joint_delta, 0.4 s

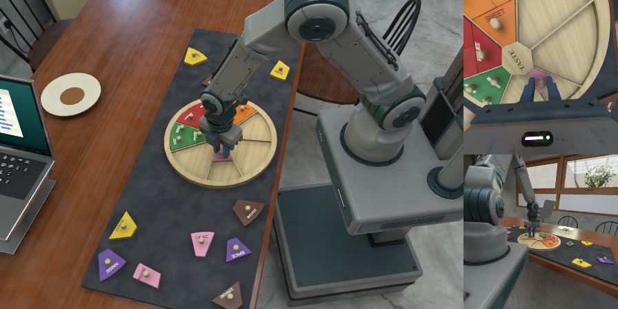R joints -13 34 -26 126 34 26 93, 454 -69 772, 0 0 -100, -71 70 0, 24. Torso joints 449. Base. Camera 499 556 1661, -7 -56 -82, -99 13 -1

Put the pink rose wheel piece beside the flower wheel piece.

R473477472497476528524500 B500500500
